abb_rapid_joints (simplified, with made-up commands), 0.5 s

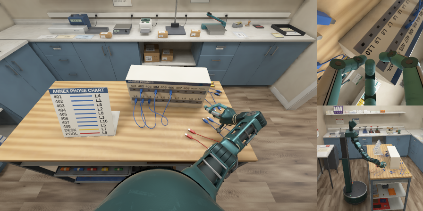R joints 52 47 52 37 -92 -89, 583 -308 110, 79 58 -22, 11 22 97, 21, tips 0 -16 153, 25 15 152, 9 -5 134. Torso joints 697. Base. Head 0 50. Camera 107 0 688, 64 0 -77, 0 -100 0
MoveAbsJ [52.2,47.0,52.0,36.9,-92.0,-88.5], v10, fine, tool0;
g_MoveTo 21.0;
Set_thumb [0.0,-16.3,152.9];
Set_index [25.3,14.6,152.3];
Set_middle [9.4,-5.4,133.8];
Set_torso [697.4];
Set_base [0.0,0.0,0.0];
Set_head [0.0,50.0];

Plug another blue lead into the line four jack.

MoveAbsJ [51.8,49.1,49.6,28.9,-85.4,-105.2], v80, fine, tool0;
Set_index [24.9,14.4,153.0];
Set_middle [8.9,-5.2,133.8];
